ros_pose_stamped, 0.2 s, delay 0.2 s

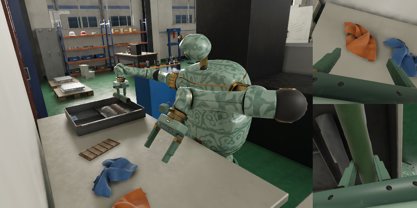R 307 -690 128, 6 0 -100, -100 -3 -6, 37. L 552 224 195, 67 0 -75, 0 -100 0, 105. Base. Camera 849 753 570, -48 -82 -32, -85 52 -7
right_pose: {position: {x: 0.3072, y: -0.6903, z: 0.1283}, orientation: {x: -0.718, y: 0.696, z: -0.022, w: 0.023}}
right_gripper: {position: 0.0375}
left_pose: {position: {x: 0.5520, y: 0.2245, z: 0.1955}, orientation: {x: -0.934, y: -0.001, z: -0.356, w: 0.001}}
left_gripper: {position: 0.1046}
base: {forward: 0.0000, left: 0.0000, turn_left: 0.000}

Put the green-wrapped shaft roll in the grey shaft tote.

right_pose: {position: {x: 0.3063, y: -0.6881, z: 0.0957}, orientation: {x: -0.715, y: 0.693, z: -0.060, w: 0.064}}
right_gripper: {position: 0.0275}
left_pose: {position: {x: 0.5517, y: 0.2249, z: 0.1956}, orientation: {x: -0.934, y: -0.002, z: -0.357, w: 0.000}}
base: {forward: 0.0001, left: -0.0001, turn_left: 0.000}
